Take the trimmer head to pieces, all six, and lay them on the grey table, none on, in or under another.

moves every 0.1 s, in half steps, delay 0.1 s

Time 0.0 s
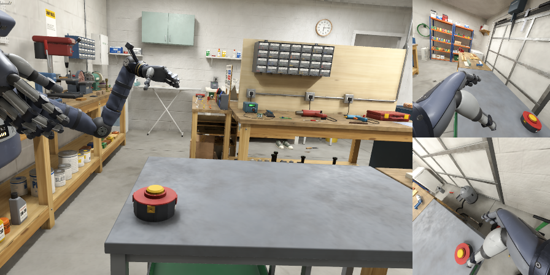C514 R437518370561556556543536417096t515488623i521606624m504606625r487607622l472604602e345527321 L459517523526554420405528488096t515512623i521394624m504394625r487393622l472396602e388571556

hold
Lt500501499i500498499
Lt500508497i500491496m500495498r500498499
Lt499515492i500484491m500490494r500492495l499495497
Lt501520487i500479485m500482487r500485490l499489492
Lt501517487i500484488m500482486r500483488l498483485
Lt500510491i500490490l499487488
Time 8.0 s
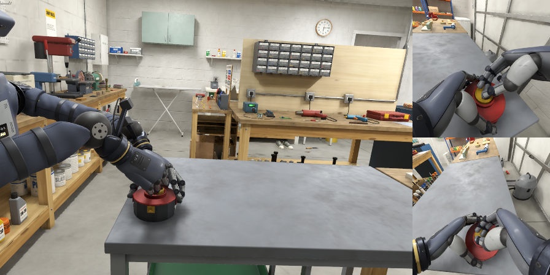C514 R472571415499573568596519481004t515537625i524557625m506555624r490540566l479539560e390551334 L473582416500575434400503503096t515517620i522392623m504393625r487397621l472398604e406557516

R502520499m501519507 L500504496t500488503i499514504
L500498496t500489502m500507501e503488501
Rm501520507 L501490497i499515504e506480501
L501484497e507474503
Rm501521507 L501480497e506476501
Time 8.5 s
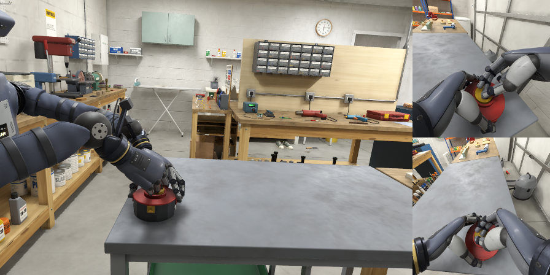C514 R472571415499573568596519481005t515537625i524557625m506555625r490540566l479539560e390551334 L473580416500575434400503503096t515514621i522396625m503393625r487397621l472398604e407554517

Lt501490502i498513503m501515501r500502500l501501500e503486501
Lt501485503i498503501m502519501r500506500l501504502
Rm500519507 Li498500500m503519501r500505501
hold
R502516499 Lt499487501m504514501r500505501
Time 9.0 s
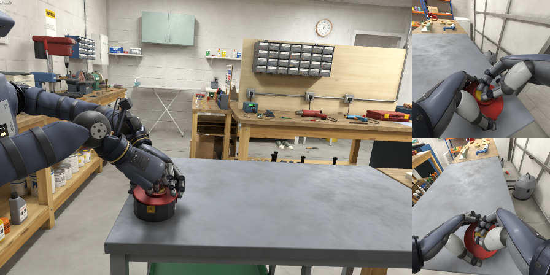C514 R471571415499574568596518481006t515537625i524557625m506557625r490540566l479539560e390551334 L472578416500575434400502504096t516512622i522404627m502391624r487398621l472402606e407552517

R502490485 Lt498492501i498500500m504513502r501504501
R504466465496498500500 L505500497t497498499i498497499m504513502r501503501
R504458437491494489500m499509502 L504484500i498498499m503516502r501504501e504476502
R499460418486490478500m500489496 L499464503t497494501i498499500m503519502e508454505
R497468418485488476500m500483494 L498452508502498499500t498492501e506444510
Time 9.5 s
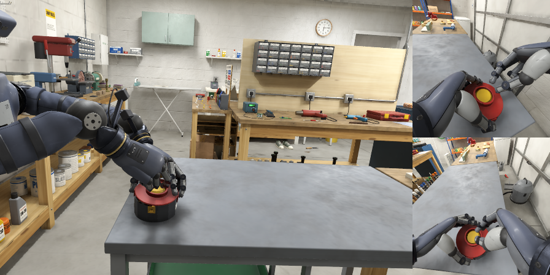C514 R472564405501577564598513483014t515537625i524557625m506575632r490540566l479539560e387548331 L473576415499575434400502503096t515514621i522405627m503392625r487400622l473402606e408550518

R499478433487490480500m500486495 L503460520504496500500t499491502m502517501e504446514
R503492463493496488500m500493497 L514486545508494498500m502515501e499476529
L522510571511490495500m502513502
L524524589514486496500
L524528593514484496500t498492501m502516501r500502500
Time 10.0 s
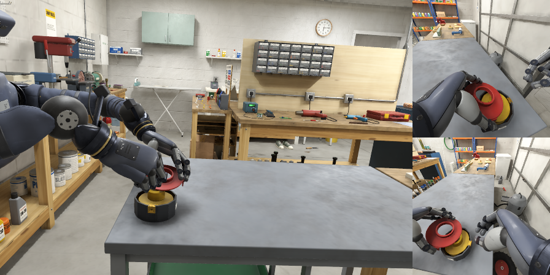C514 R472561393507581558599500488006t515537625i524557625m507557625r490540566l479539560e377542326 L477572427506580440400505497096t515512622i522402627m503391625r488401622l473402606e408541524

L524532593516484495500
L523536587516486495500e489500544
L518542568512490497500
L512546547508492498500
L505540523t497494501m502516502r500501500
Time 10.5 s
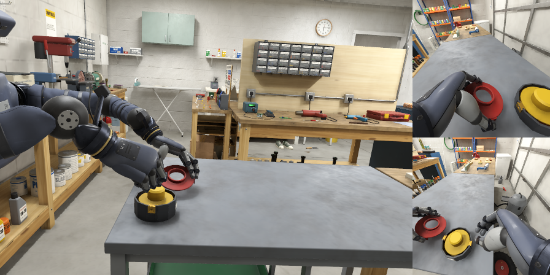C514 R472561393507581558599500488006t515537625i524557625m507557625r490540566l479539560e378542326 L483582450516586452402510485096t515512622i521402627m503391625r488402622l473402606e405543536

L500530504
L499516498m502517502
Li499500500m502518502r500501500
hold
Lm502517502r500501500
Rt500495500i500505500m500505500 Lt498496501i499500500m502511502
Rt500486500i500513500m500513500 Lt499499500m500503501
